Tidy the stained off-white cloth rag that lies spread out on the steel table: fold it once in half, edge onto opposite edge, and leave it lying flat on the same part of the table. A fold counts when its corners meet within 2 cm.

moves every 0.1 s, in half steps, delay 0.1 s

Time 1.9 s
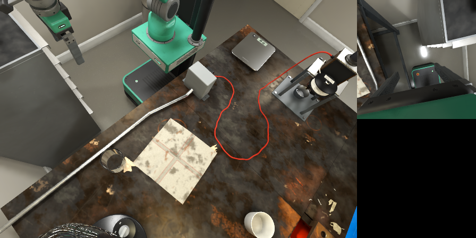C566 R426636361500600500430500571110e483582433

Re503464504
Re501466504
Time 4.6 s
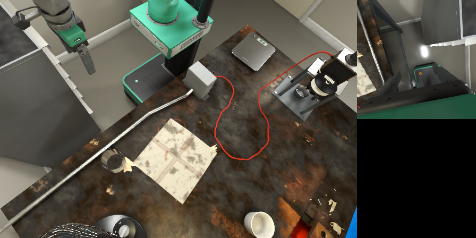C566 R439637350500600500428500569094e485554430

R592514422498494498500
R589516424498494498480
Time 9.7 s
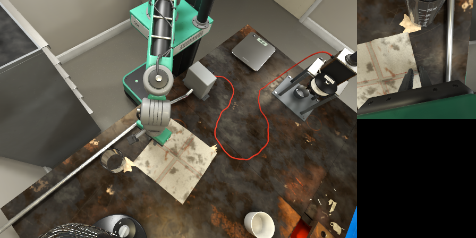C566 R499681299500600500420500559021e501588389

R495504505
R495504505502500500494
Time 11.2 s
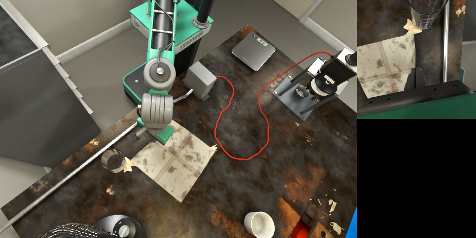C566 R501672298500600500420500559003e502587389

R507492495
hold
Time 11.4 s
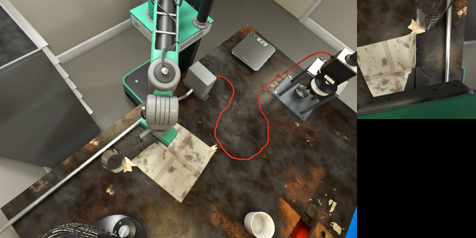C566 R503670297500600500419500559002e503588389

hold
hold
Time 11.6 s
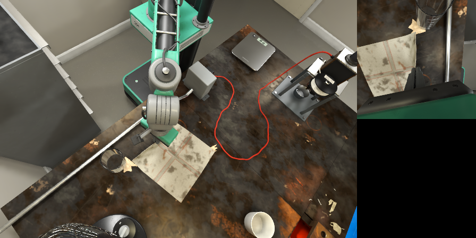C566 R503670296500600500420500559002e503588389

R500500500
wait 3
R513496490
R523496482498500500500
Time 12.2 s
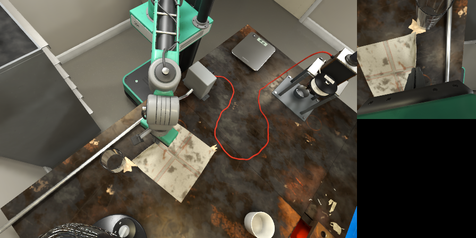C566 R503670296500600500420500559002e503588388

R533500476496500501500
R533508476492500499500
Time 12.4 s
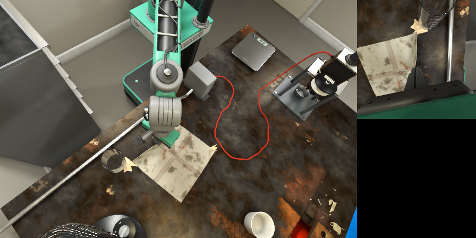C566 R505670295500600500420500559002e504590387

R531518477490500500500
R529530479490500500500
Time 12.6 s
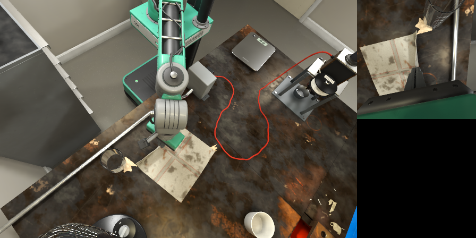C566 R508670292500600498420501559002e505592387

R527536479490500500500
R527534479489500498500
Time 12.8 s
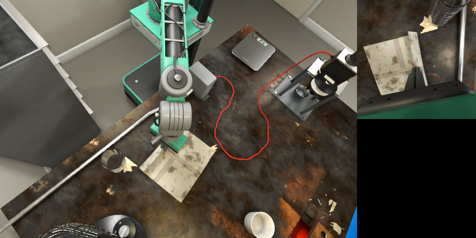C566 R511673290500600495420503559002e506593386

R527524479489500498500
R529514479489500498500
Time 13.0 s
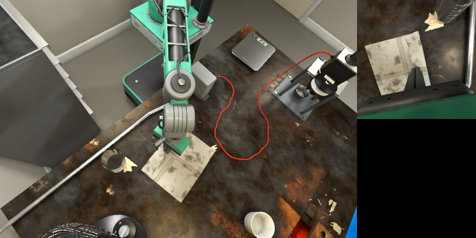C566 R514676288500600491420505559002e507594386

R533506476488500498500
R536502472486500498500
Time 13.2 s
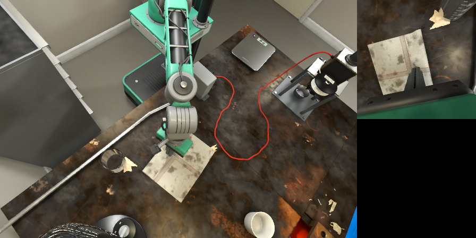C566 R517678286501599488420508559002e508594386

R539498469485500496500
R543498467483500497500
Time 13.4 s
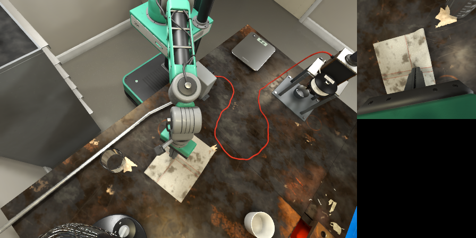C566 R520679284501599484420511559002e510595386

R547498466481500495500
R547498466481498495500
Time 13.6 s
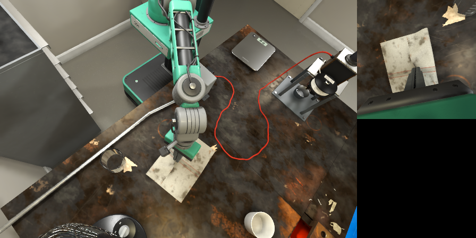C566 R524678281502598479420515558002e511595386

R547496466481498495500
R547498464481500495500
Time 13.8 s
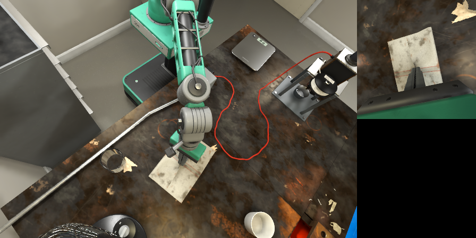C566 R529678277504596473420519557002e513595386

R547498464481500495500
R545498466481500493500
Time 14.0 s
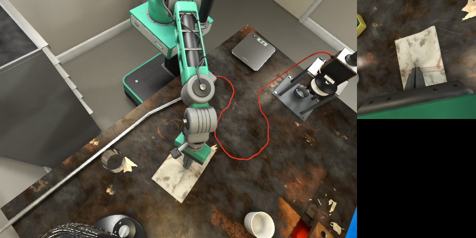C566 R534678274505594467420524555002e515596386

R538498473485500494500
R529498479487500496500
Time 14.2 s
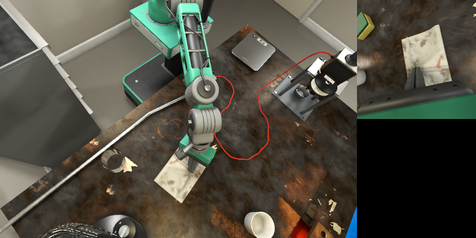C566 R538678271507592462421529554002e516596386

R516498487
hold
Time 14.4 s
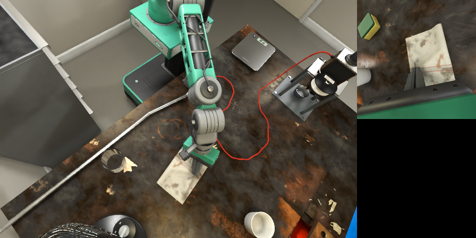C566 R541678268508590458421532553002e517597386

hold
hold
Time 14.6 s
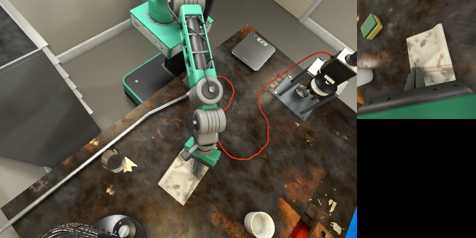C566 R542678268508590456421533552002e518597386

hold
R509498494495500497500
R518498487491498495500
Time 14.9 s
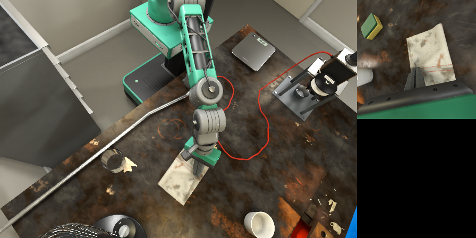C566 R542678268509590456421533552002e518597387

R523498482489498496500
R522500484491500497500
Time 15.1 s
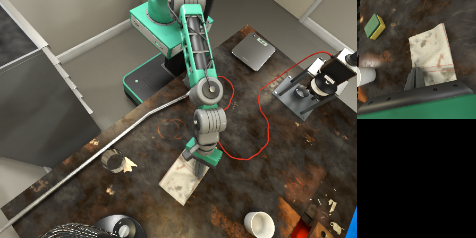C566 R544677266510588454421536550002e518597387

R513500490494500499500
hold
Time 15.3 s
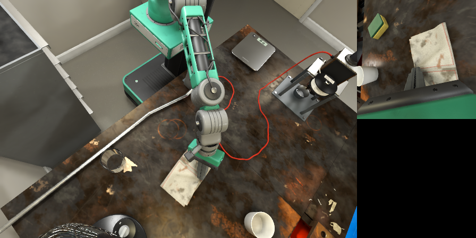C566 R546677265511587451422538550002e518598387

hold
hold
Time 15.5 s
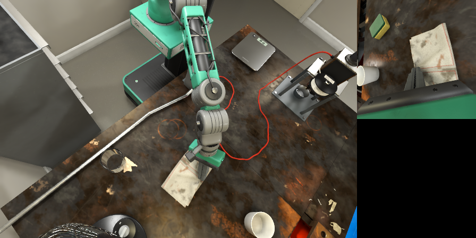C566 R547677264511586450422538549002e519598387

hold
R502498500500500498514
R504496497498500498518
R505494495
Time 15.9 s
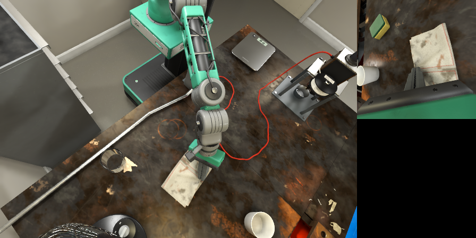C566 R547677264511586450422538549002e519598387

R507494495498500498522
R509494494496500499500
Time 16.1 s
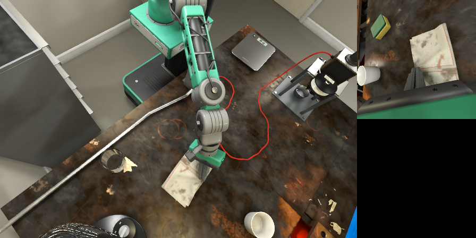C566 R547677264512586450422539549002e519598387

R507496495496500499500
R506496497
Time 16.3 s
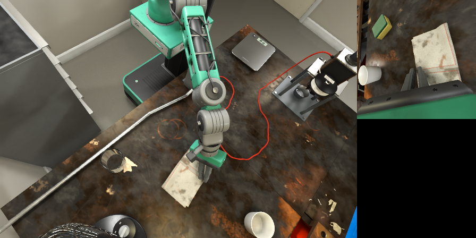C566 R548676263512585449422540548016e519598387

R504496497
R502484498
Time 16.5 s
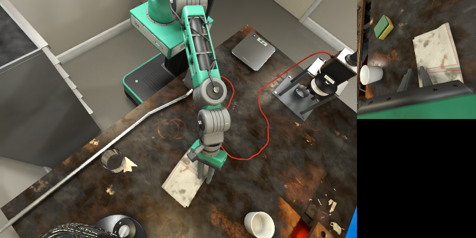C566 R549676263512585448422541548024e519598387

R500470502
R504464513505494505500
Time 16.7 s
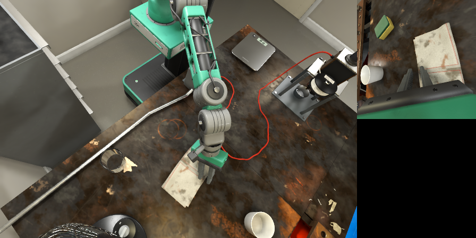C566 R549675263512585448422541548024e519598387

R507470529512488514497
R514482546518484521500
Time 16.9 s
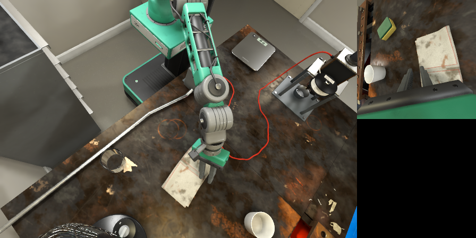C566 R549671264512585449421540547024e519596387

R516488560521482527500
R518498570523480529500
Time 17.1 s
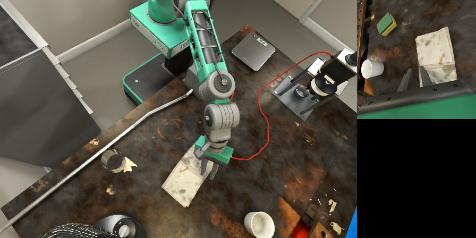C566 R550669267509588454416532545024e521595388

R517504568525480528500
R516514558522482525500
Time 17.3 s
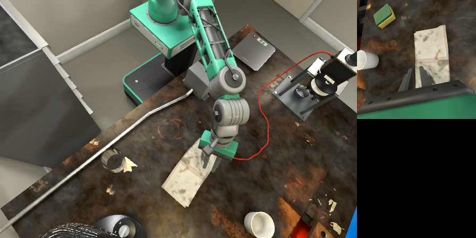C566 R552669274503592461411521541021e524594389

R512516547518486521500
R505520532513490516500
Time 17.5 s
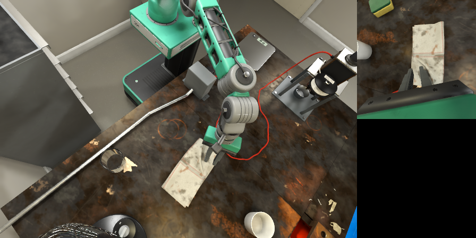C566 R554670280498595468407510536021e528595390

R501518518510492511500
R499514508
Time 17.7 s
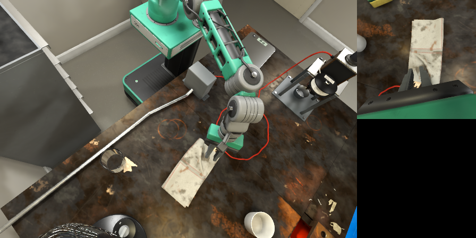C566 R554671283494596471406503533021e530597390

hold
R500500502500500502500
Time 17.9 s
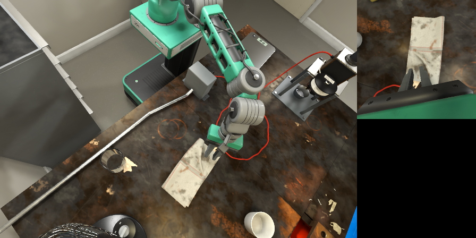C566 R554673284492596474405501531021e531600389

hold
hold
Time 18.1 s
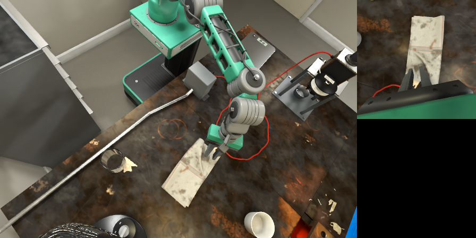C566 R554673284492596474405500531021e532600389

hold
R505514505
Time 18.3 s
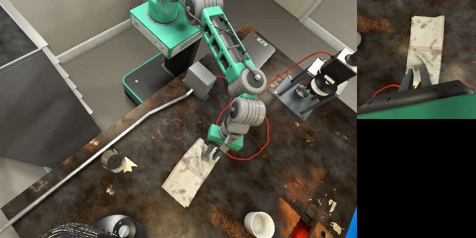C566 R554673284491596474405500531021e532601389

R510526509
R510530509
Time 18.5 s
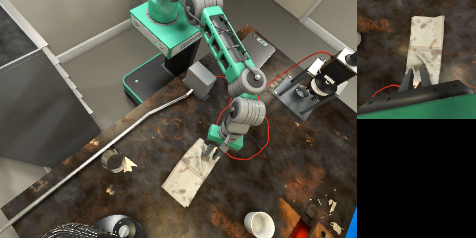C566 R554674284491596474405500531021e532601389

R505524503
R500518500
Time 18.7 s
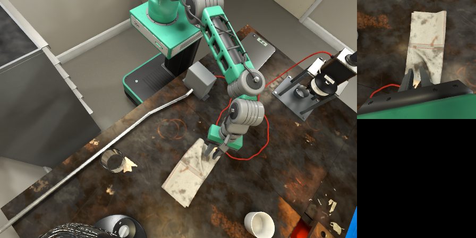C566 R556677285491596474405500531021e532600389

R500514500
hold
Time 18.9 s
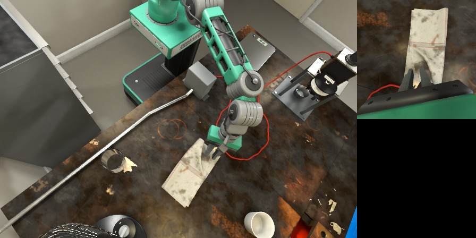C566 R556679285491596474405500531021e532601389

hold
R498502500500500500497
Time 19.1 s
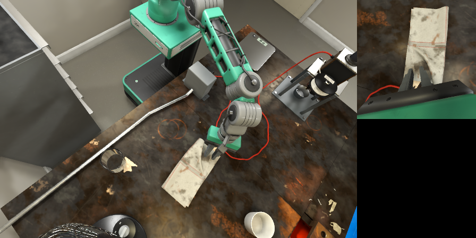C566 R556680285491596474405500531021e532601389

R498502500500500500496
R500502500500500500509
R500502500
hold
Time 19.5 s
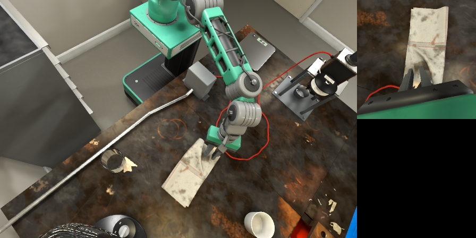C566 R556680285491596474405500531021e532601389

hold
hold
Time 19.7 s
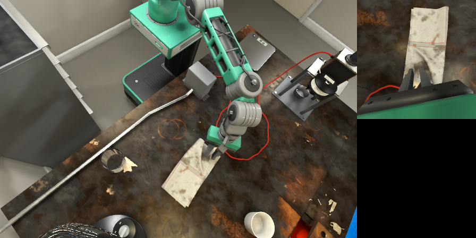C566 R556680285491596474405500531020e532601389

hold
R498502500500500500495
R496502501500500500490
R494502503
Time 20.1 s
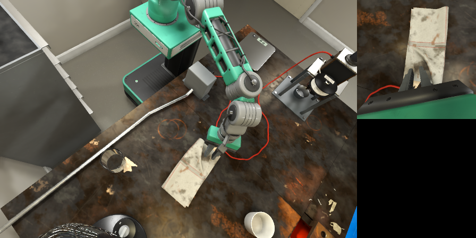C566 R556680285491596474405500531020e532601389

R492502503500500500490
R492502503500500500491
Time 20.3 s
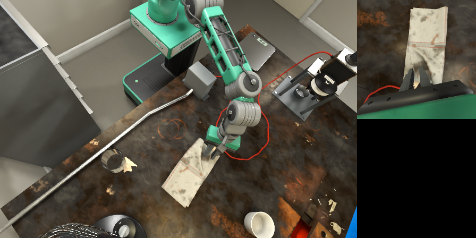C566 R555680286491596474405500531014e532600389

R494502501500500500495
R494502501
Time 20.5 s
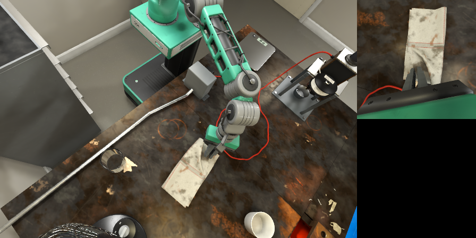C566 R554680286491596474405500531005e531599390

R494502501
hold
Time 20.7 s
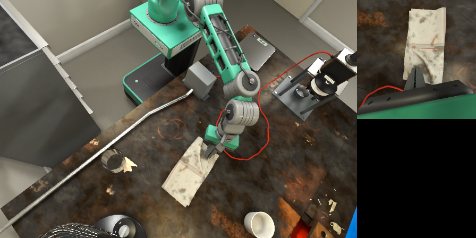C566 R554680286491596474405500531002e531598390

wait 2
R500500500
R500494500
R502486500
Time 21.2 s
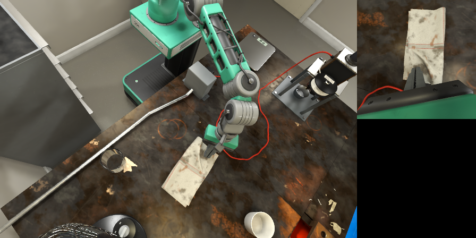C566 R553680286491596474405500531002e531598390

R502486500
hold
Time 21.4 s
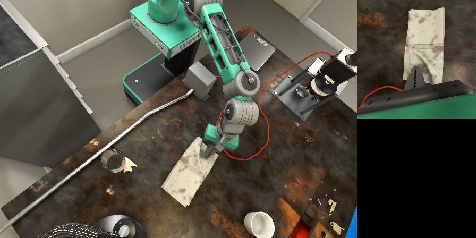C566 R553679286491596474405500531002e531598390

hold
hold
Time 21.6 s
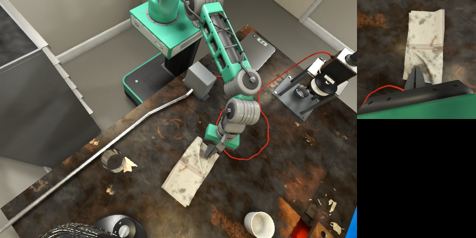C566 R554678286491596474405500531002e531597390

R508496497501508492500
R513496494500516486500
